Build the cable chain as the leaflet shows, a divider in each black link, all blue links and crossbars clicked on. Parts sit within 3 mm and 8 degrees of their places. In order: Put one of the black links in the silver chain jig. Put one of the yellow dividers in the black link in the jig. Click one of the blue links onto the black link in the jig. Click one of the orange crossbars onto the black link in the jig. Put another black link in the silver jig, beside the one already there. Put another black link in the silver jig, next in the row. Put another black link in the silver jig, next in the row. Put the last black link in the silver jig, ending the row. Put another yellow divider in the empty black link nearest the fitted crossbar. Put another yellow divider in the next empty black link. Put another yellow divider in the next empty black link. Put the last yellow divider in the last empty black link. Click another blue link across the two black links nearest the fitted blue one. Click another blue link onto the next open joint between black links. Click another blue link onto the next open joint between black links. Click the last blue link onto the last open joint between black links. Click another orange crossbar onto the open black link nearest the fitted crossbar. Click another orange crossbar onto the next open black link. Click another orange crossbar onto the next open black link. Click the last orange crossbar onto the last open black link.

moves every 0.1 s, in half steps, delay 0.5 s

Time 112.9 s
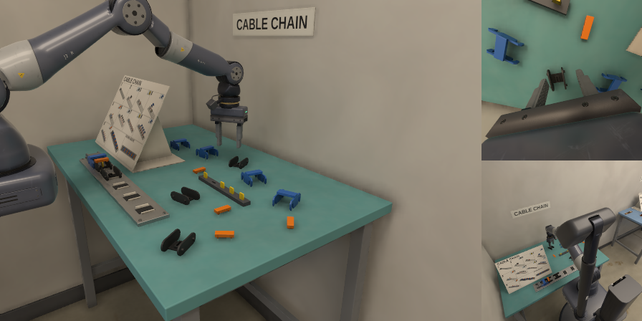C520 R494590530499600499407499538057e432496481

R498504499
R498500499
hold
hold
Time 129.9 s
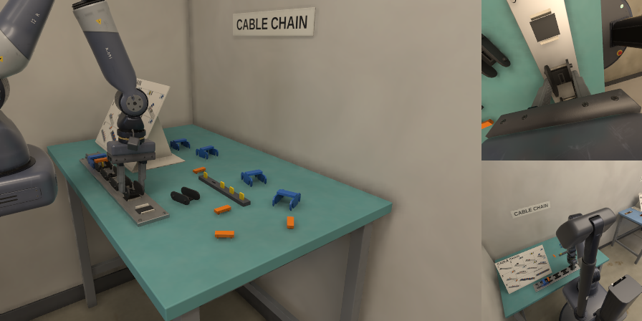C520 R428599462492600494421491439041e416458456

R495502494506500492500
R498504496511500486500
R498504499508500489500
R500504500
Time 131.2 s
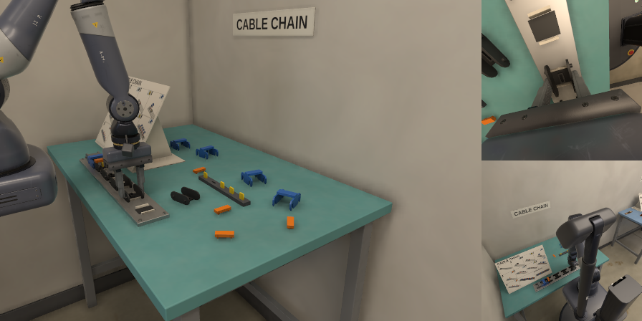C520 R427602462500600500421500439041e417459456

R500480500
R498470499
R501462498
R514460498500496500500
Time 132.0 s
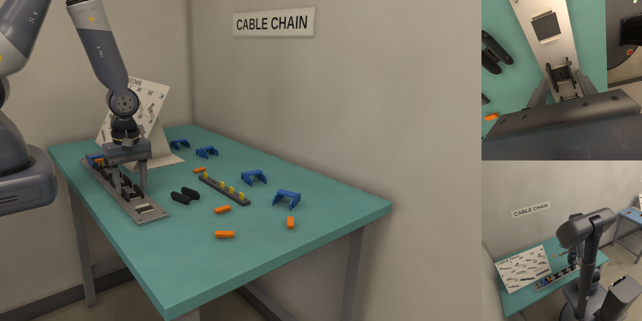C520 R428596463500600500421500439057e412454454

R590496503500480500500
R588504504500480500500
R578510504500484500500
R558518504500488500500
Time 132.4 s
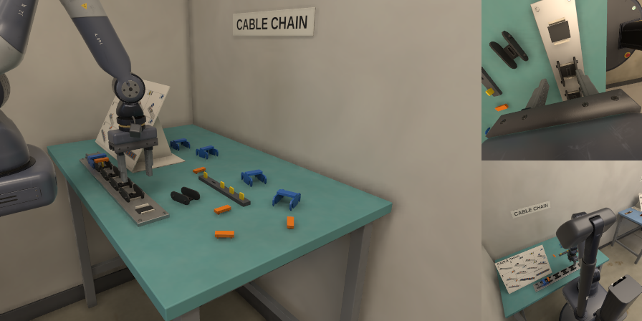C520 R436590463500600500425500434057e410452450

R536522502500492500500
R517520501
R506516499500498497500
R498510499
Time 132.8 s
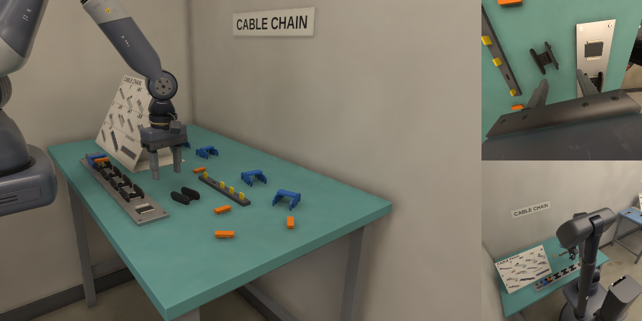C520 R456590464499600500436500423057e419458449

R497506500
hold
hold
hold
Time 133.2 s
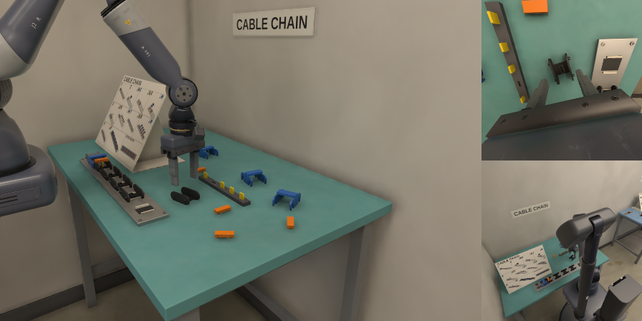C520 R463594465499600500440499420057e424463450

hold
hold
R498512496
R498528496
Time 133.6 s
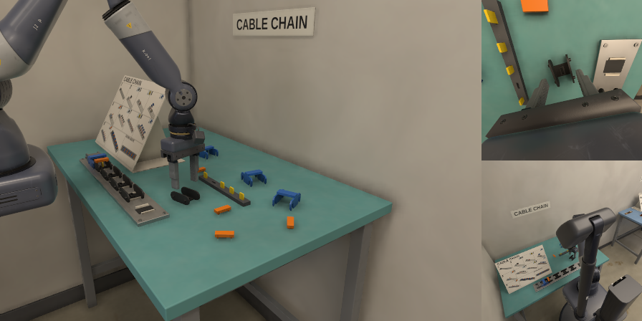C520 R463596465500600500440500420057e424463450

R498538496
R500536497
R498526499
R500512500
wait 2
R498498499500500500460
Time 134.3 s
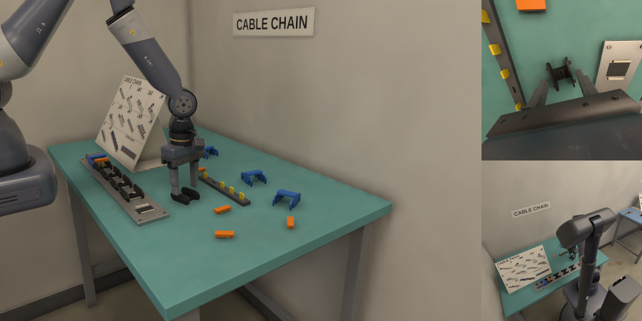C520 R463602464500600500440499420057e428468452

R498498499500500500460
R498498499500500500460
R498500499500500500460
R498500499500500500490
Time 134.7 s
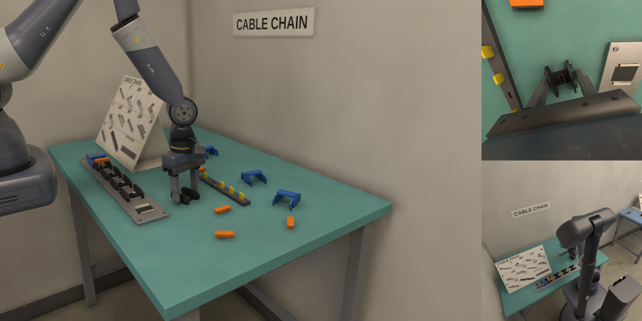C520 R463605464500600500440500420057e429469452

R498500499500500500490
R498498499500500500490
R498488499
R498474499
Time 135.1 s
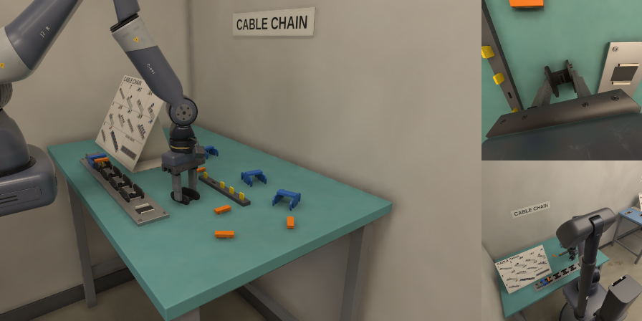C520 R463605464500600500440500420041e429469452

R498460499
R498450499
R490444490500504503500
R476444479499510504500
R453456459496518505500
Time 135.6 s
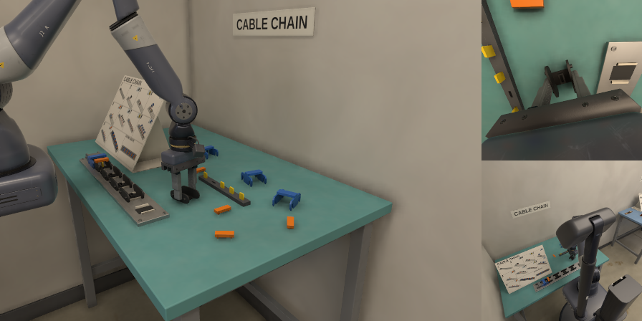C520 R463602464500600499440499420041e428467451

R437476444494522505500
R430492437494524505500
R430504437494524505500
R445518453494520505500
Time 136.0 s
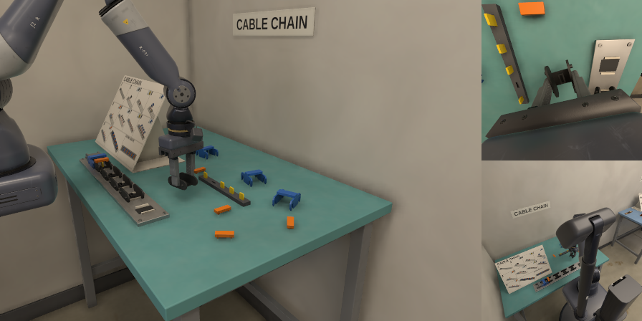C520 R460590462498600499437498422041e420459448

R465530471496512505500
R482538484498506503500
R495536494
R498530499
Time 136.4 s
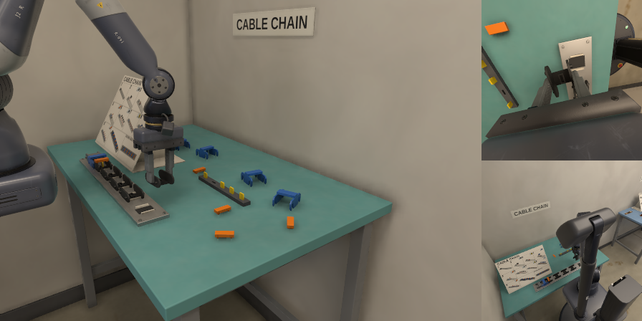C520 R446588449494600496425493435041e414453442

R500522500
R500514500
R500506500
R500502500
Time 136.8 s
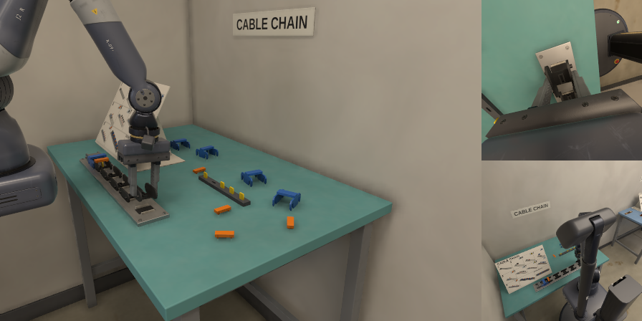C520 R441595445492599494421490440041e419457442

hold
hold
hold
hold
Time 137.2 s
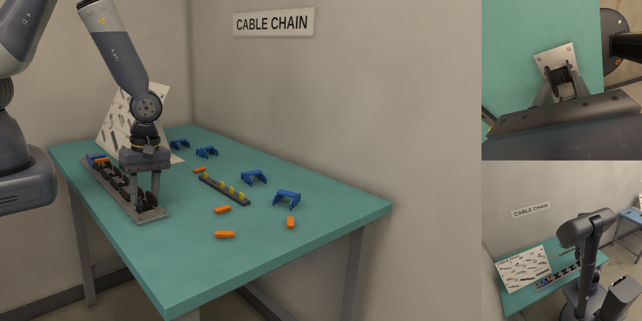C520 R441599445492599494421490439041e422459442

R502504501
R504508501
R503508500
R498506499
R495504496
R494504495501502498500
R495504496507502490500
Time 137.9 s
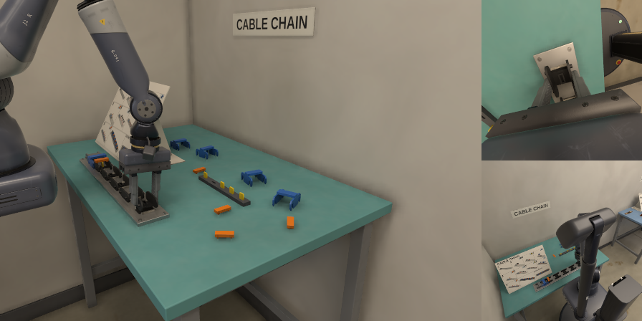C520 R442600445492599494421490439041e423460443

R497504498511500486500
R498504499507500490500
R500502500502500497500
R500502500
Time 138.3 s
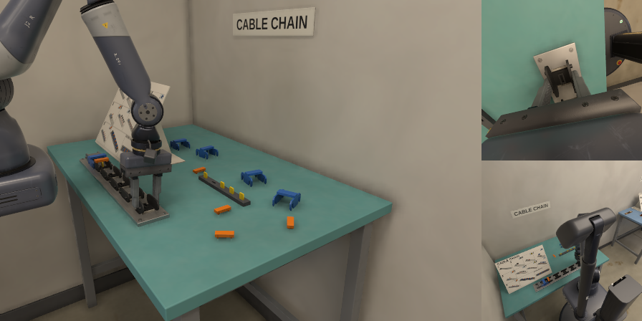C520 R441601445492600494421490440041e424461442

hold
hold
R500500500
R500498500500500500516
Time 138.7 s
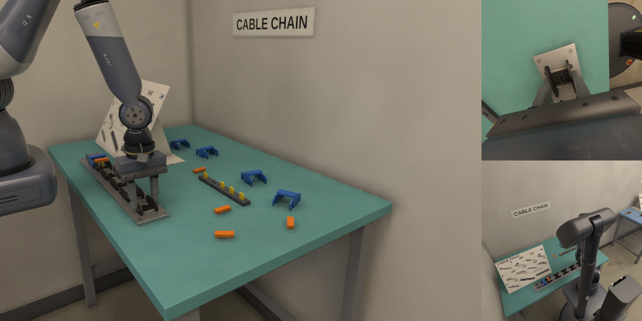C520 R441602445500600500420500440041e424460441

hold
hold
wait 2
R498490499
R498480499
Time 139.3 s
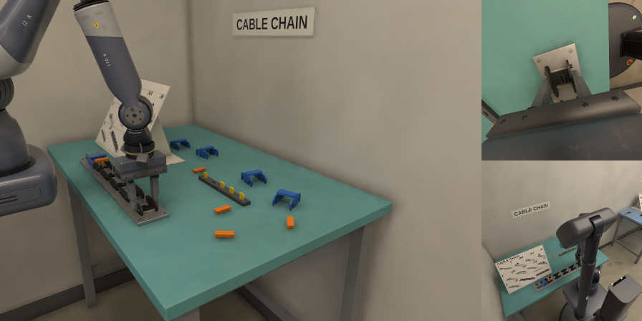C520 R441602445500600500420499440056e424460441

R498470499
R502462501500498500472
R509462504500490500500
R518466509500480500500
R529474515500472500500
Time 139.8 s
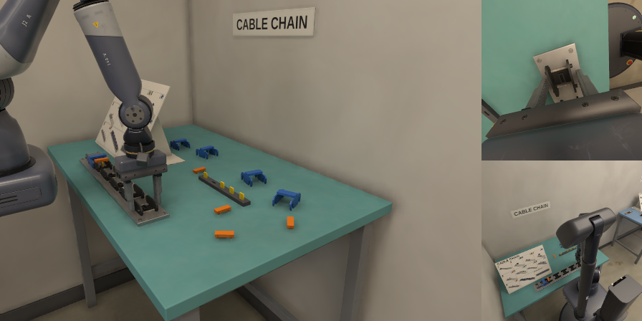C520 R441601445500600500420500440057e422459440

R538482519500468500500
R544490521500464500500
R544494521502462501500
R544496521502462501500
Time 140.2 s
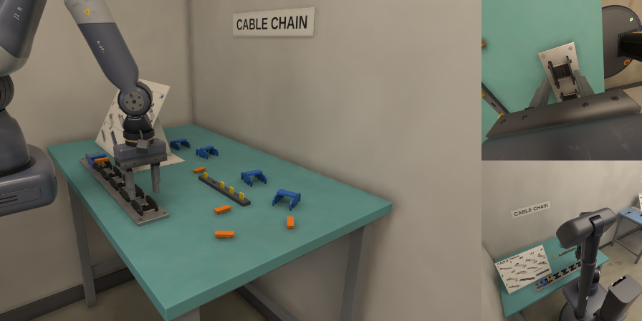C520 R443593445500600500424500435040e415454440

R543498520500464500500
R544500521500464500500
R543500520500464500500
R543498520501464498500
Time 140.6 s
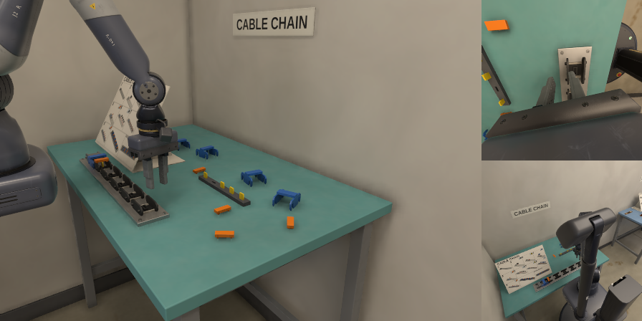C520 R451589450500600500443500418029e416455441

R543498520501464498500
R544500521500462500500
R544500521500462500500
R543498520500464500500
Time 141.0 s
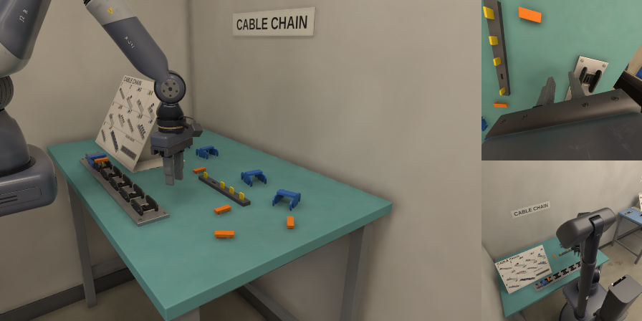C520 R462589455499600500472499404029e420458444

R543498520501464498500
R543500520501464498500
R543500520500464500500
R543500520500464500500
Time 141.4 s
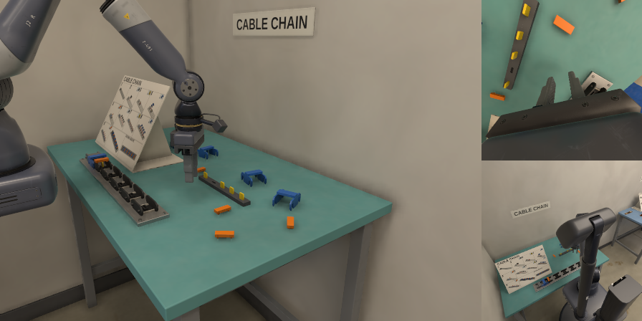C520 R472589460499600500500500400029e424462446

R543504520500464500500
R543506520500464500500
R540508520501466498500
R531514516501472498500
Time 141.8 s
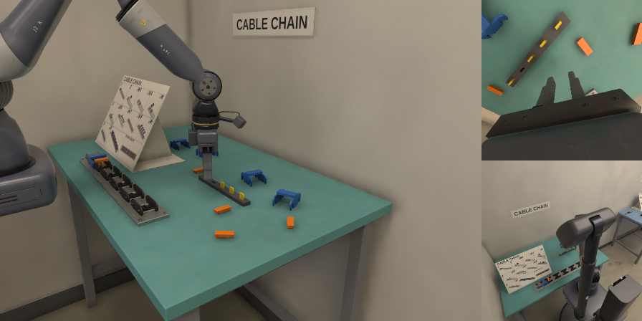C520 R481589464499600500524500403029e429467448

R518520509500480500500
R510518503500490500500
R503514500
R498510499
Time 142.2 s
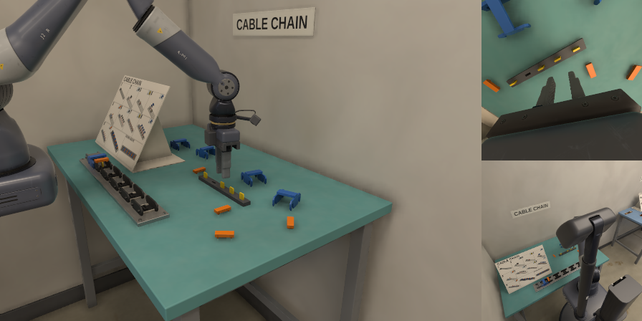C520 R490591469499600500550500413029e433473451

hold
R498500499
hold
hold
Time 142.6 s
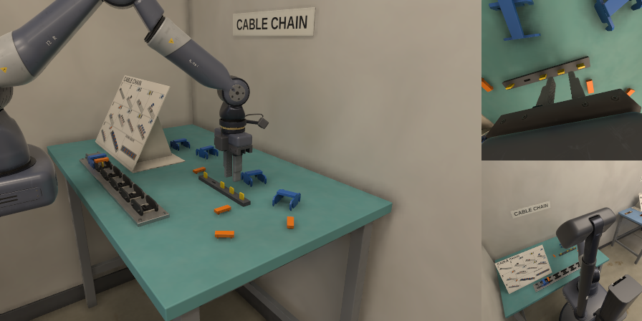C520 R494595471499600500561500420029e436477452

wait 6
R496510499
R494522501500498500500
R496528502
R497526500
R498520499
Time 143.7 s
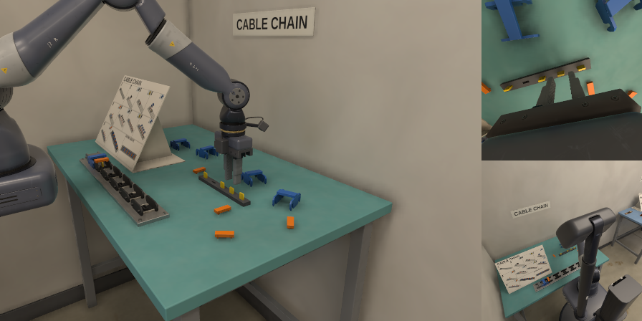C520 R494596471499600500560500420029e437478452

R498514499
R498508499
hold
hold
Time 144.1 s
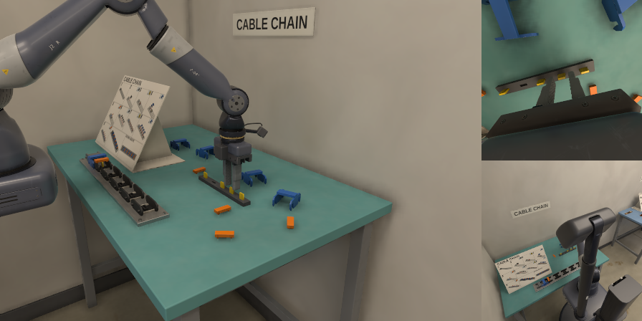C520 R493602471499600500561500421029e438481453

R498498499501500498471
hold
R498498499500500500500
hold
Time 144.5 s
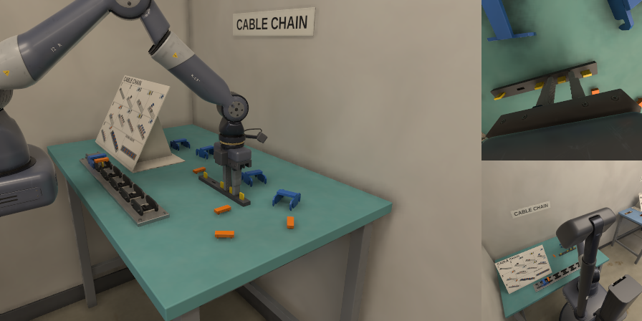C520 R493604471499600500561500421029e439482453

hold
hold
R498494499
R498484499
R498472499
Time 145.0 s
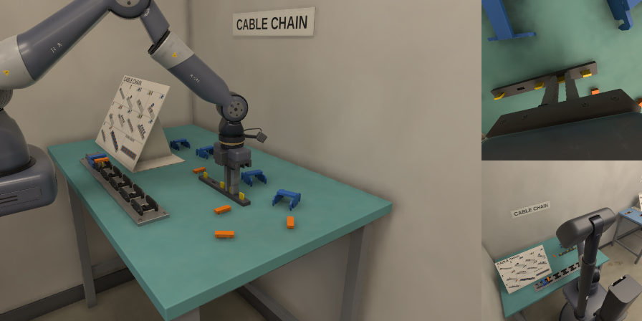C520 R493604471500600500561500421015e439482453

R498462499
R492452501
R478446506
R456452512
R430464520
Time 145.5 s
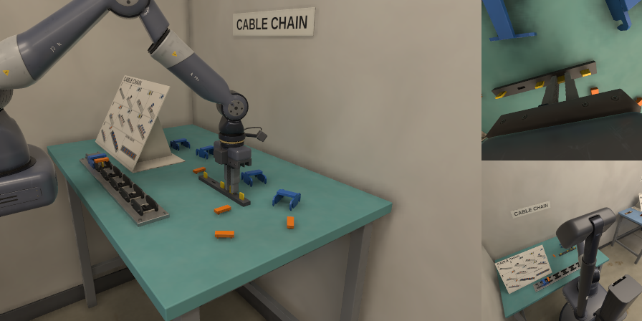C520 R493601471500600500561500421015e438480452

R412478523
R404488527
R401496528
R404498527
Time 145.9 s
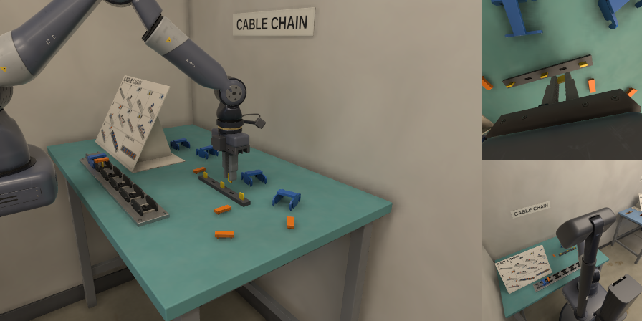C520 R489590473500600500561500421015e432472452

R402498526
R401500528
R401500528
R401498528
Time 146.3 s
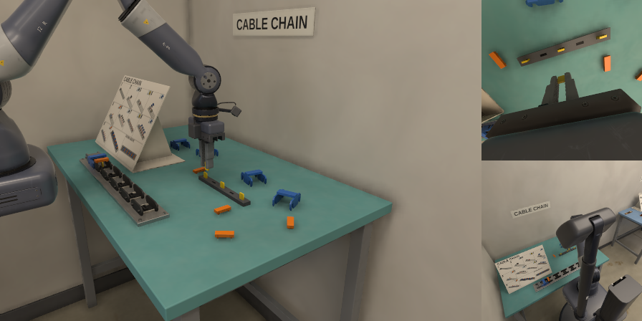C520 R471587478500600500561500421015e421462455

R402498526
R401500528
R404500527
R404498527
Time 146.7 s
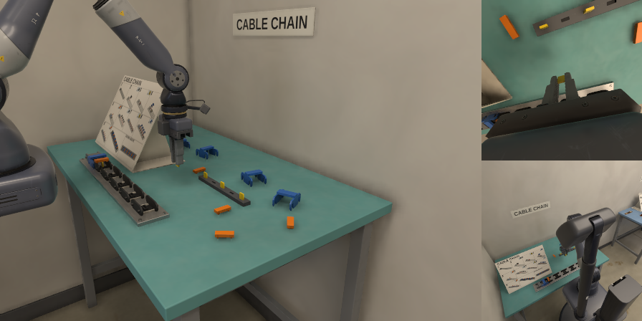C520 R449587484500600500561500421015e410456460

R404500527
R405506526
R423516522
R445526516
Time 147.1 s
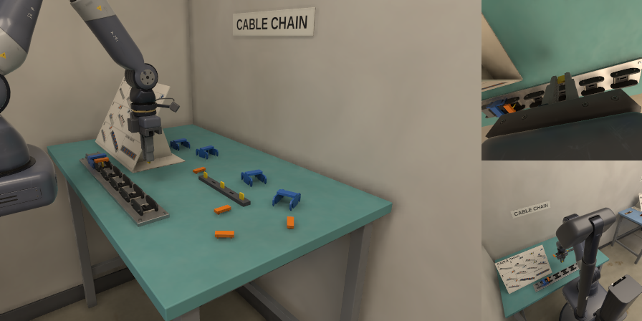C520 R428587490500600500561500421015e399452464

R468532509
R488534503
R497530500
R501524498
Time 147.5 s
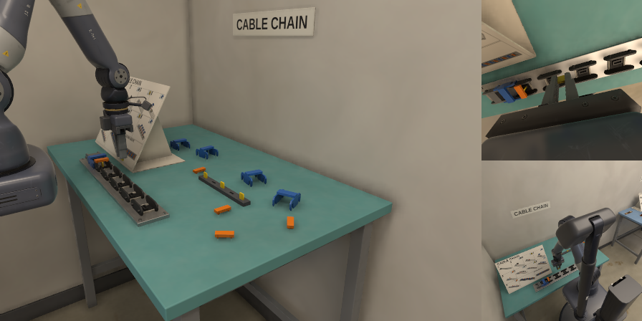C520 R407588496500600500561500421015e389451470

R501516498
R501508498500502500500
R500504500
hold
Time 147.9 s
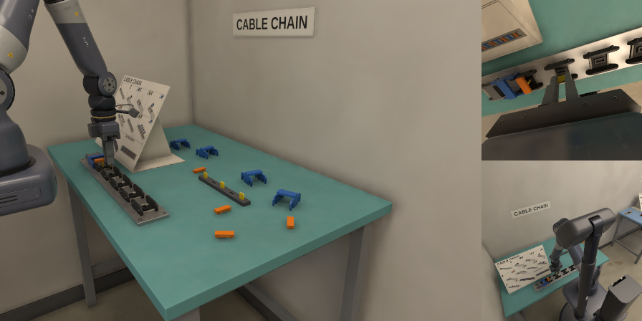C520 R401595497500600500561500421015e391455477

hold
hold
hold
hold
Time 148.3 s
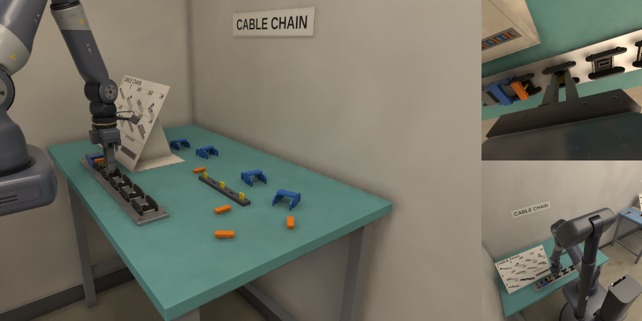C520 R401598497500600500560500420015e392457479

hold
hold
R502500497
hold
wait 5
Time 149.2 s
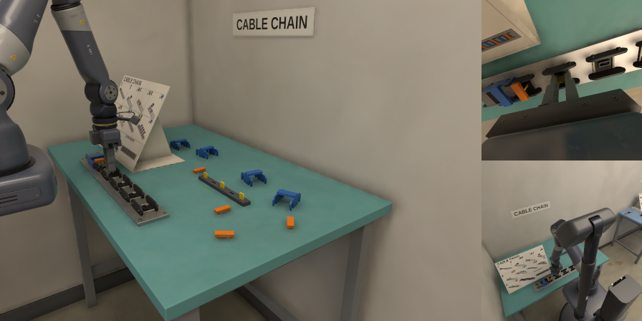C520 R401599497500600500560500420015e392457479

R498502499500498500500
R499506502
R499506502
R498506499
R496504495
R495504494
R496506495
R501506498
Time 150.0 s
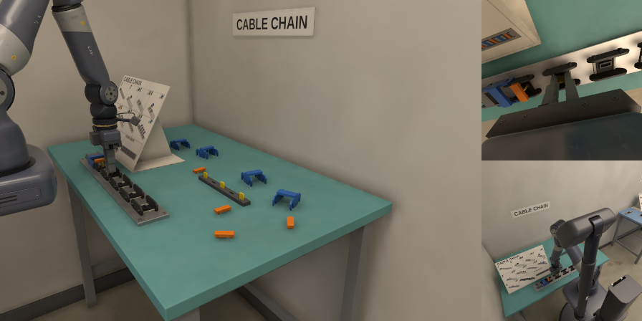C520 R401600498500600500561500421015e392458481

R501506498
R501504498
R501502498
hold
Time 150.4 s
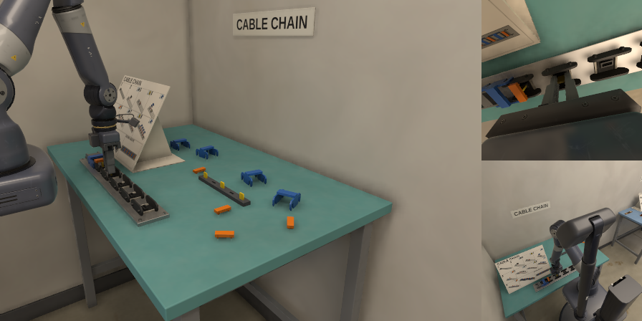C520 R400601497500600500561500421015e393459481

hold
R501500498
R501498498500500500514
hold
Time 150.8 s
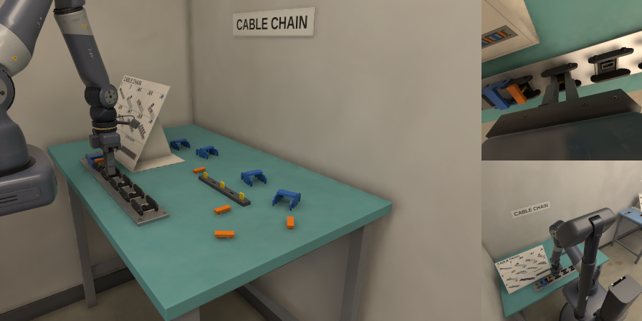C520 R400601497500600500561500421015e393460482

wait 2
R498496499
R498490499
R501482498
R501474498
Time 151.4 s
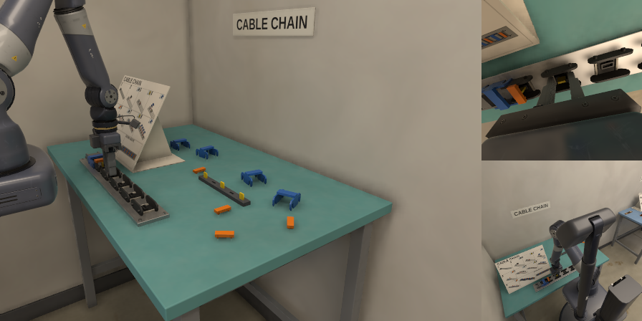C520 R401601497499600499561500421029e393460482

R502466497
R514460498
R534462498
R563470500
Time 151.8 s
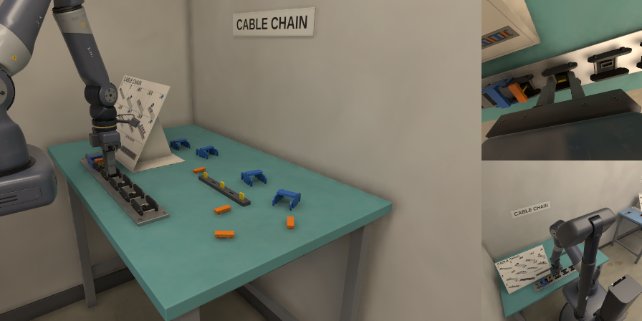C520 R401599497500600500561500421029e392458480

R584482499
R594492499
R598498499
R600500501
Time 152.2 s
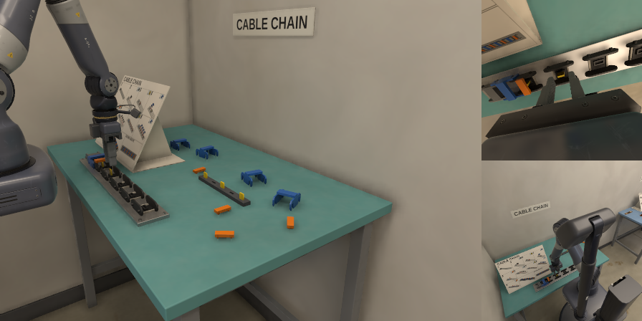C520 R406591497499600500561500421029e391453473

R598500499
R600498498
R598498499
R598500499
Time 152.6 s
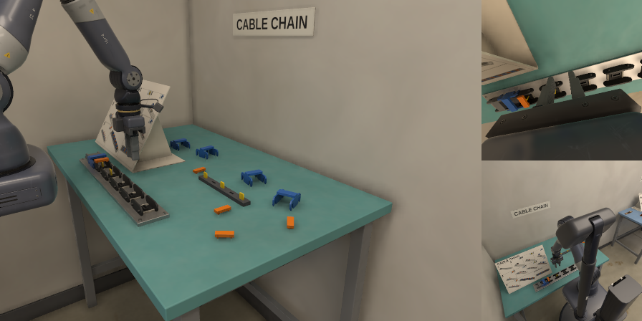C520 R427589498499600500561500421029e400454469

R597502498
R594504499
R586508500501502498500
R567516501
